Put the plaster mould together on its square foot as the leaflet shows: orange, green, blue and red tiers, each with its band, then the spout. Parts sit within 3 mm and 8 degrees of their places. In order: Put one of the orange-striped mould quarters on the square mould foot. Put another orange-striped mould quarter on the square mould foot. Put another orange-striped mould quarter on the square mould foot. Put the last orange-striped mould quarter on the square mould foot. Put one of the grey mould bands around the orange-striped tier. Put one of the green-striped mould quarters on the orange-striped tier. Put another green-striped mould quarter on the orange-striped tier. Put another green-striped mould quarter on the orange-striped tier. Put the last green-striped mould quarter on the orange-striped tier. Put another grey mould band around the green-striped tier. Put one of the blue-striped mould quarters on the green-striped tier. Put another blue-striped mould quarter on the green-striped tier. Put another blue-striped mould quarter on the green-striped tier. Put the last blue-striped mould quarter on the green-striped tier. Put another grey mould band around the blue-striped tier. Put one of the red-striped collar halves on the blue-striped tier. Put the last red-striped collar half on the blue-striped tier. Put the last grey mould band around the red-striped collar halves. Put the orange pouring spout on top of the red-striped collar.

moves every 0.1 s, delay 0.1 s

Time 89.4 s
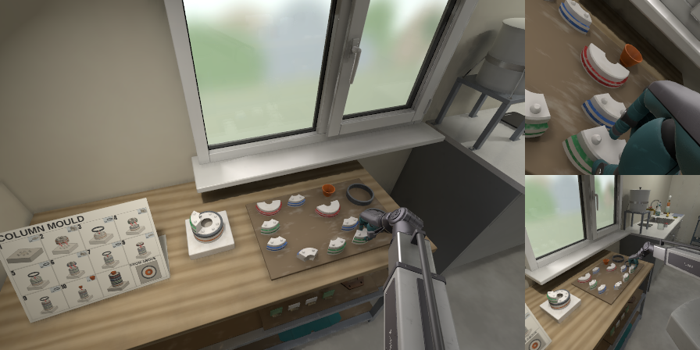C543 R598703391500600500478500597007t515527622i515565623m507533580r492530572l484531562e598648342

R501478501t502513496i501491498m500499496r500499496
R501484500i501492498m500499496r500499496l500500498
R501492500t502514495m500499496r500499496l500501498
hold
Rt502512496m500500497r500500497
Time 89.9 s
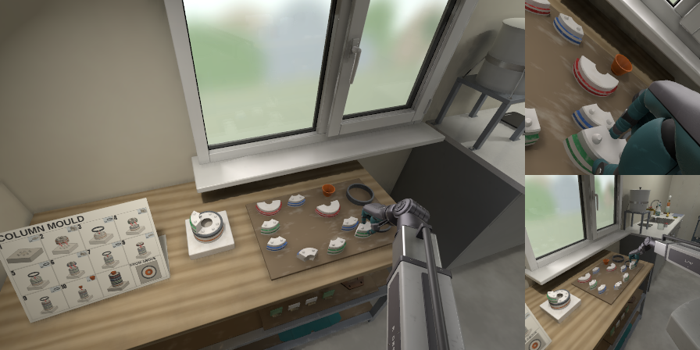C543 R598694391500600500478500597006t515528622i515566622m507532574r492528567l483531558e598640342

hold
R498499500
R486495500i501489498m500501498r500501498
R472490500499500500500
R459486500
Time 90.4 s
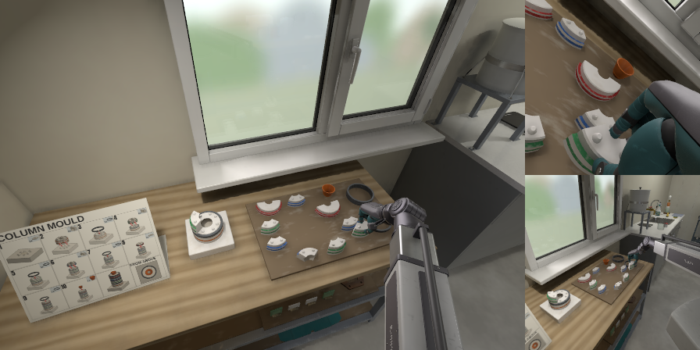C543 R593693391500600500478500597006t515528622i515566623m507532571r492528565l483531557e596640342

R452485500
R450485500
R450486500
R448487500499499500500
R448487500
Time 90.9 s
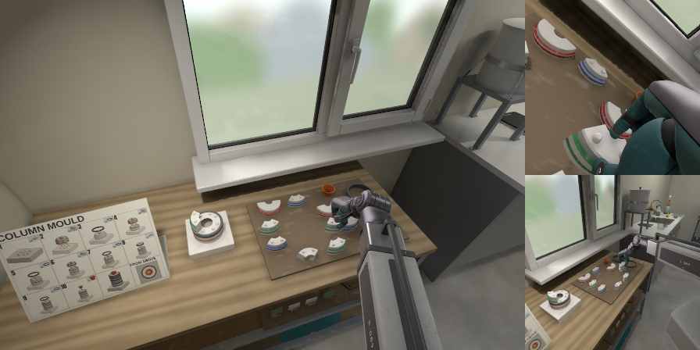C543 R566685391501600499478501597007t515528622i515566623m507533570r492529564l483531557e574633341

R448487500
R449488500
R450488500499500501500
R449488500
R449489501
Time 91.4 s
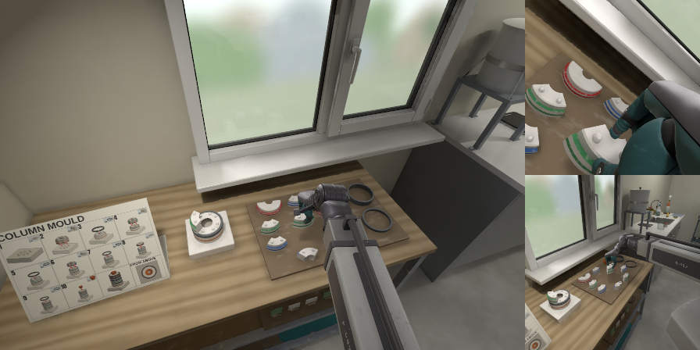C543 R536678391501600497477503597007t515528622i515566623m507533570r492529564l483531557e550627341

R449490501
R449490500
R449491500
R449492500499499500500
R448492500
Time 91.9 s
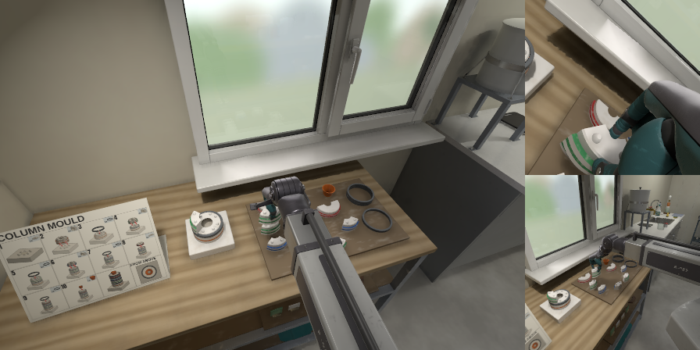C543 R504672391502600496477504597007t515528622i515566623m507533570r492529564l483531557e521621342

R447493500
R448495500
R448497501
R448499501499500501500
R448502500
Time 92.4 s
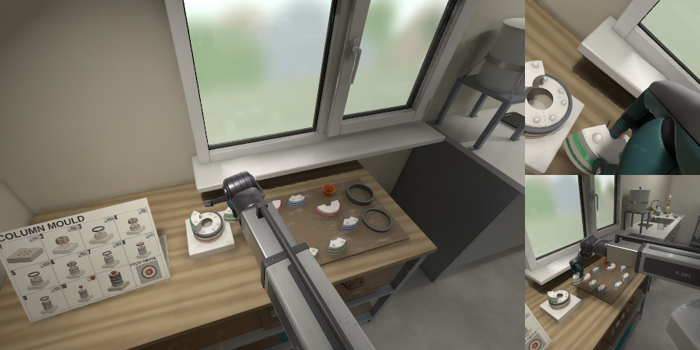C543 R477670391502600496476505597007t515528622i515566623m507533570r492529564l483531557e501619344

R450505500
R459509500500499500500
R472510501
R486506501
R497501500
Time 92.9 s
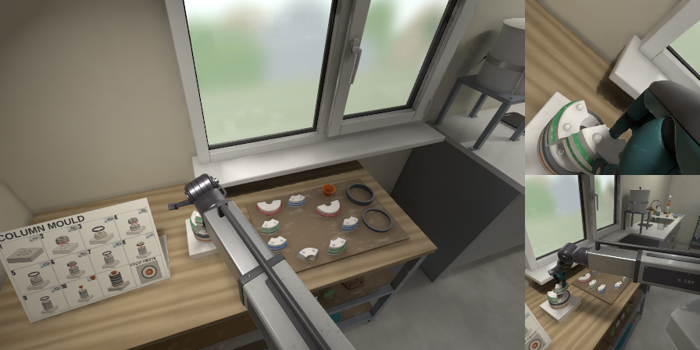C543 R454674391502600495476506597007t516528622i515566623m507533570r492529564l483531557e478622346

hold
R502499501499500501500
Rt500512497r499500498
hold
R501501500
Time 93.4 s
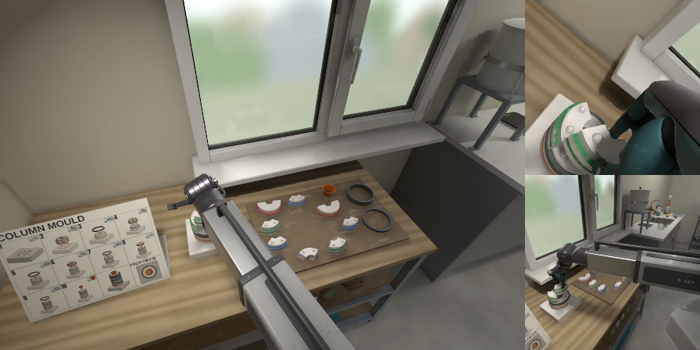C543 R454674391502600494476506597007t515527622i515566623m507533570r492529564l483531557e478622347

R501510500501499500500
R501519500
R500524500501499500500
R499523501
R500518501
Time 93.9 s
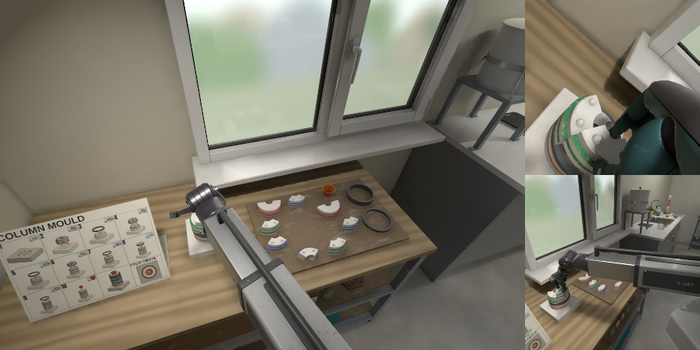C543 R453683390502600496474505597007t514527622i515566623m507533570r492529564l483531557e478629346

R501511501
R501507501
R501505501t502509498i501492499r500500499
Rt501503499i501498499
Rt500500499i500501500r499500500l499500500
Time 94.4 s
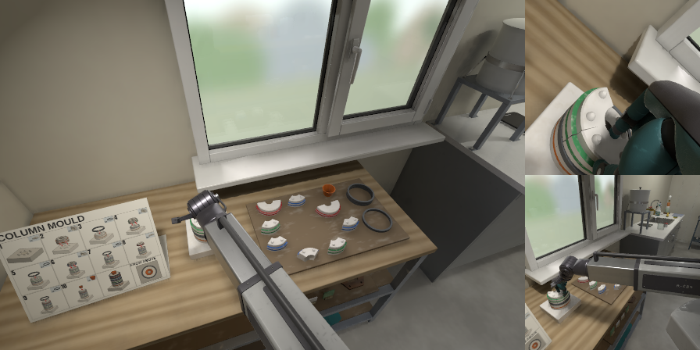C543 R453689391502600496474505597007t514527622i515566623m507533570r492529564l483531557e478635346

Rt500499500r499500500l499500500
Ri500501500r500500499l501500500
Rt500499500i500501500r501500500l501500500
Rt500498500i500503500
Rt500493500i499508500m500500504r500500503l500500502
Rt501495500i500507500m500501506l500500508
Rm500502511r499501508l500501510
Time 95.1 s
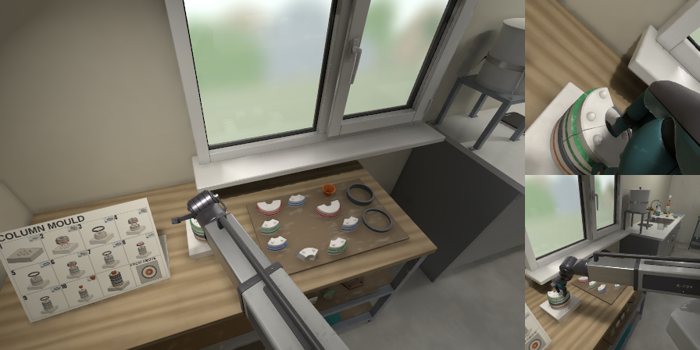C543 R453689391502600496474505597014t514523622i515570623m507533571r492528565l482531557e478635346

Rm500501506l500500505
Rm500500507l500500505
Rm499501506r500501503l500501506
Rm499502506r500501503
Rm500501503r500501503l500501502
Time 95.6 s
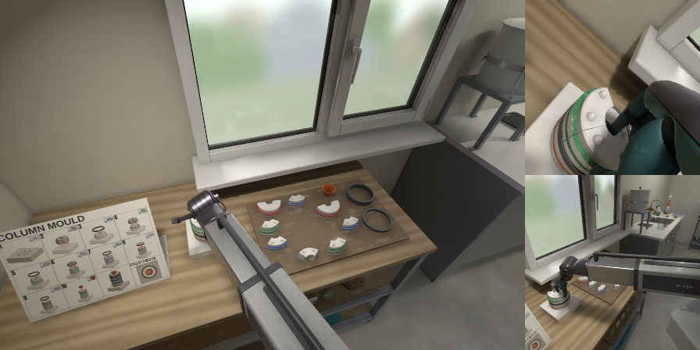C543 R453689391502600496474505597020t515519622i515575623m506534584r492530575l482531568e478635346

Rm500502502r500501502l500501502
Rm500501501
R502498500
R502488500
R503477501
R514473504501499499500
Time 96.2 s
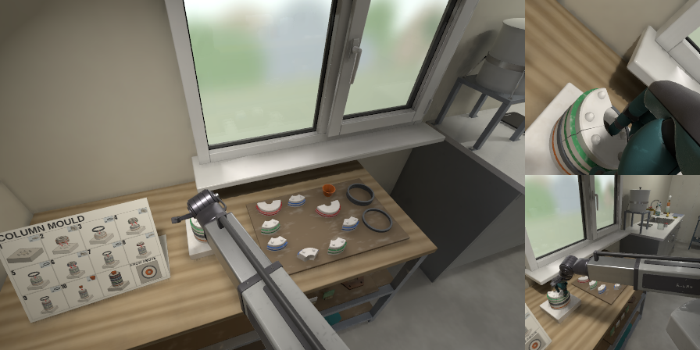C543 R453685391502600496474505597021t515519622i515575623m506536587r492531578l481532570e478631346

R528476507502499497500
R539486510502499497500
R545496512501498497500
R547505513501498497500
R546511512502499497500
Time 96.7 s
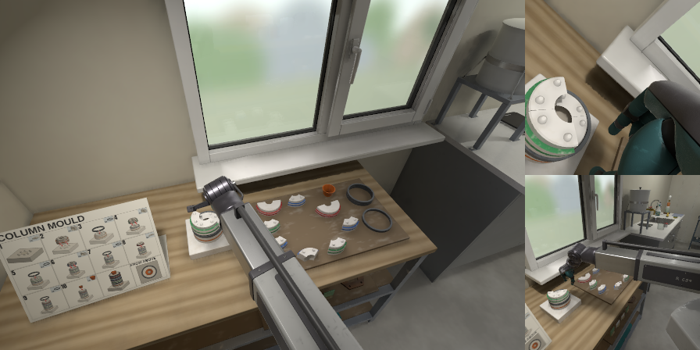C543 R469677395506600498472503596021t515519622i515575623m506536587r492531578l481532570e490625348

R546515511502499497500
R545519511502499497500
R543522511502499497500
R541524511501499497500
R539527510501499497500
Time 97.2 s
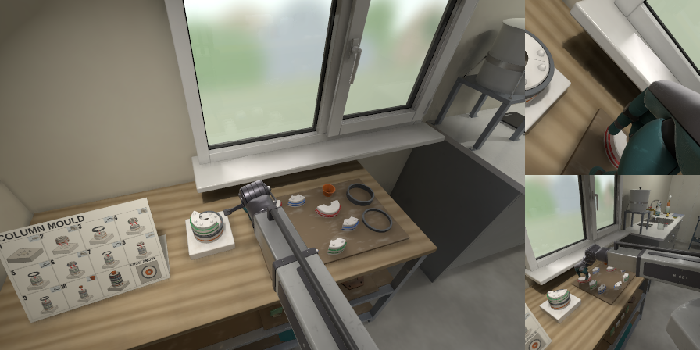C543 R496688402512599502470501595021t515519622i515575623m506536587r492531578l481532570e513636352

R535528509502499497500
R527525507502499497500
R518520504502499498500
R509511502
hold
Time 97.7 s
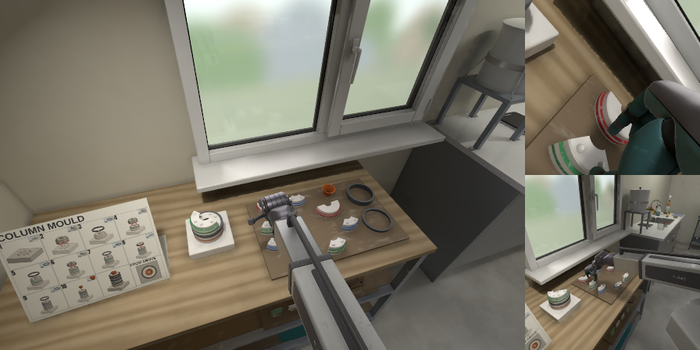C543 R511701405516599506468500595021t515519622i515575623m506536587r492531578l481532570e522646354

R501500500
hold
R501501500
R500509499
R500516498
R500517499
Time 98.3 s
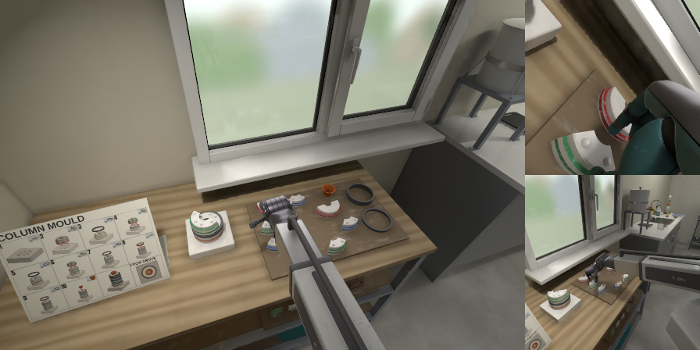C543 R510705405516599506468500595021t515519622i515575623m506536587r492531578l481532570e522650353

R501513500
R501508500
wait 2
Rt500502500i500499500
Rt500505500i500496500
Rt500505500
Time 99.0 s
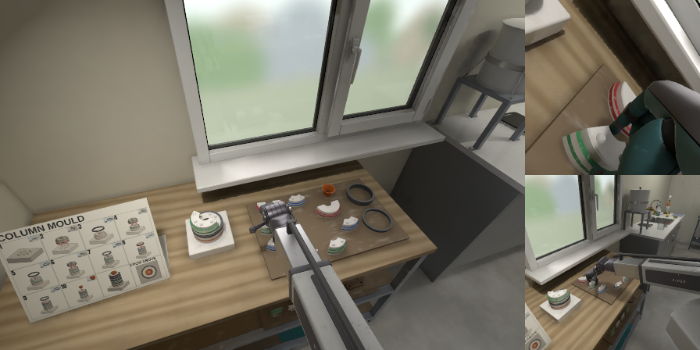C543 R510709405516599506468500595021t515520622i515575623m506536587r492531578l481532570e521653353

Rt500505500i500496500
Rt500504500i500495500
Rt500504500i500495500
Rt500504500i500495500
Rt500502499i500497499
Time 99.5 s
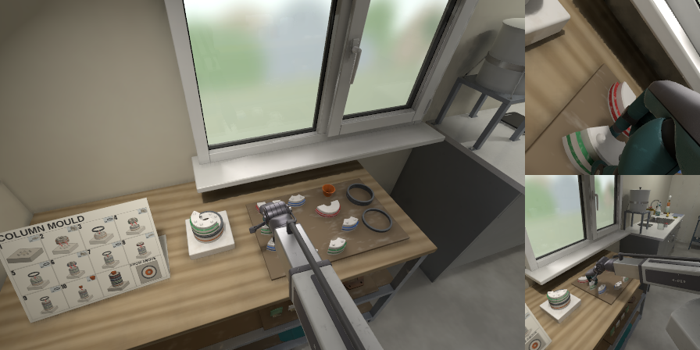C543 R510709405516599506468500595011t515526622i515569623m506536587r492531578l481532570e521653353

Rt500506498i500493499m500499498r500499498l501500499
Rt501511496i501489498m500498496r500499496l502499496
Rt501512497i502488498m500498496
Rt501513497i502488498m500498496r500499496l502499496
R501499500m500498496r500499496l502500496
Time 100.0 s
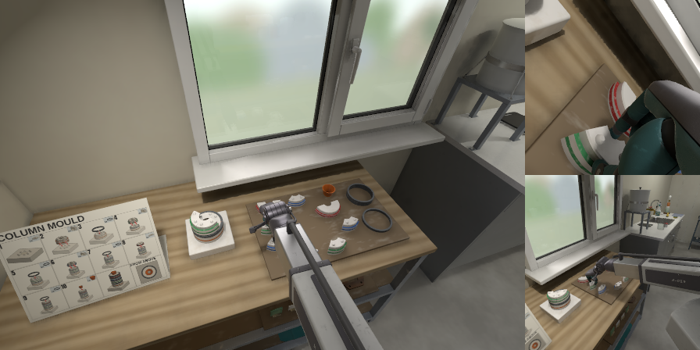C543 R510709405516599506468500595008t515527622i515566623m506534583r492530575l483531566e521653353

R501497500t501513496m501499496r500499496l501499496
R501495501i501491498m501499496r500499496l501499496
R501490501m500499496r500499496l500499496
R502483500t502514496m500499496r500499496
R502477500i501490498m500499496r500499496
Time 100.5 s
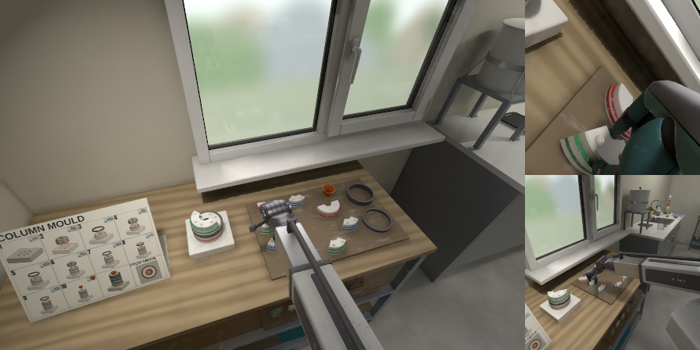C543 R510706405516599506468500595007t515527622i516565623m507533577r492529570l484530561e521651353

R501474500m500499496r500500496l501501498
R501478500
R501484500m500500497r500500497l500501499
R501492501
Rm500501498r500500497
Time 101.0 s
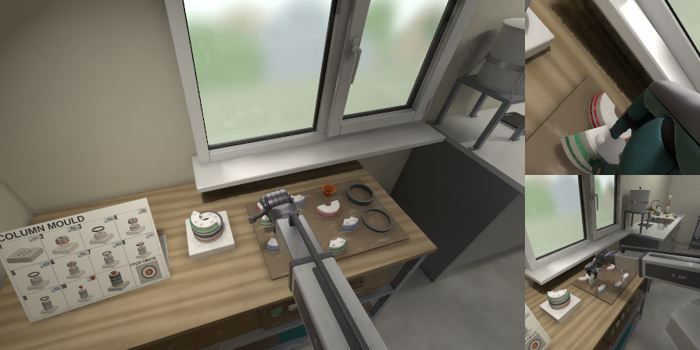C543 R510695405516599506468500595006t515527622i515565623m507531572r492528566l484531557e522641353

hold
hold
R492488499499488499500
R481476499499476499500
R470469499499470500500
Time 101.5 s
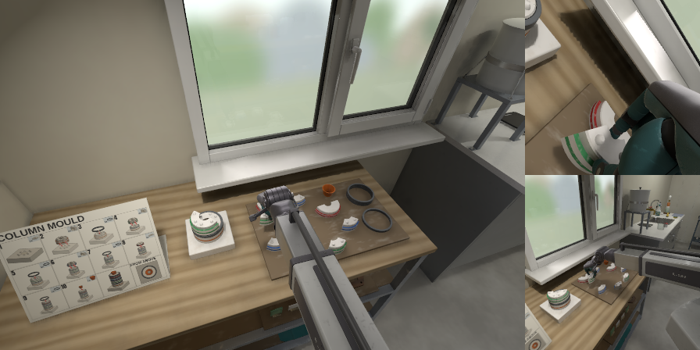C543 R506689405516598508452501588007t515527622i515565623m507532570r492528564l483531557e521636354

R461465498498467500500
R454465498498466499500
R450467498499465499500
R448472498499465500500
R449479497499466500500
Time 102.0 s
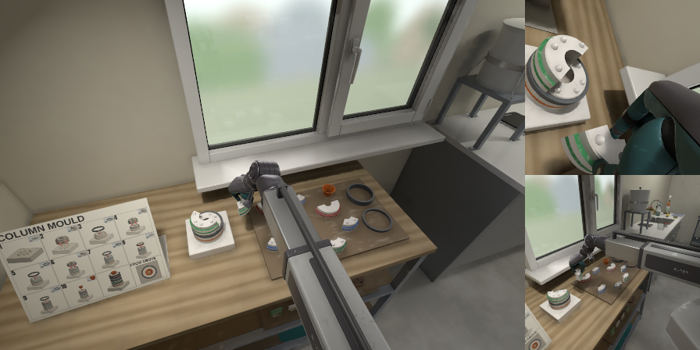C543 R480672404512598515409505541007t515527622i515565623m507532570r492528564l483531557e510621364

R453491498499466500500
R460502498499466500500
R470512499499470500500
R480517499500476500500
R490512500500486500500
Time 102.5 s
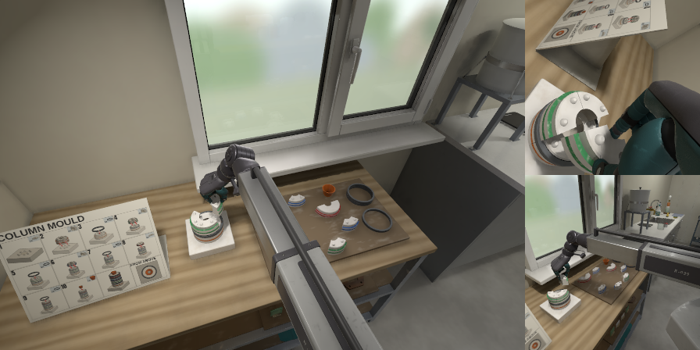C543 R461673403505598519401507489007t515527622i515565623m507532570r492528564l483531557e497620375

hold
hold
hold
R503509499
R504518499500499500500
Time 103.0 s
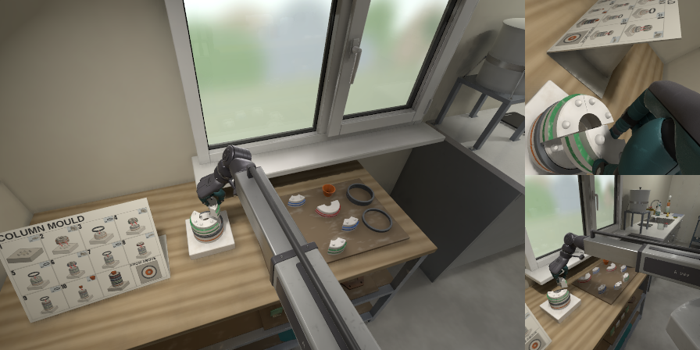C543 R459675403503598520402507481007t515527622i515565623m507532570r492528564l483531557e495623378

R503522499
R501522498
R500517498
R501509500
R501507500
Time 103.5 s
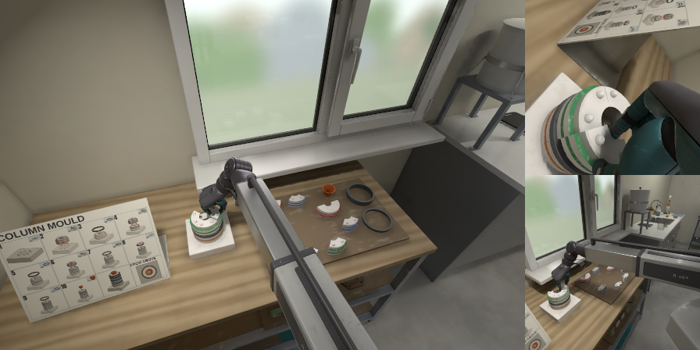C543 R460687402503598520402507480007t515527622i515565623m507532570r492528564l483531557e495633377

R501506500t501510497i501492498
Rt500503499i500497499r500500499
Rt500499500i500501500r500500501
Rr499500500
Rt500499500i500501500r500500499
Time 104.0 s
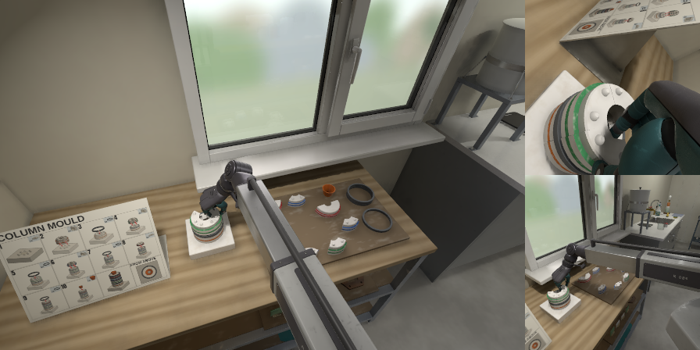C543 R460689402503598520402507480009t515526622i515566622m507532570r492528565l483531557e495635377

Ri500501500r500500499
Rt500497500i500503500
Rt500494500i500508501m500500504r500500503l500500503
Rm500500507l500500504
Rm499502511r499502508l500500509
